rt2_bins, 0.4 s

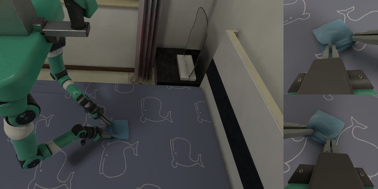R 240 -38 263, 55 29 -79, 46 -89 -1, 4. L 239 57 257, 61 -20 -77, -30 -95 1, 8. Base. Camera 366 -565 1321, 8 63 -77, 100 -5 6

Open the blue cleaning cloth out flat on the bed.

0 128 128 129 128 128 129 255 128 128 129 128 128 128 238 128 128 128
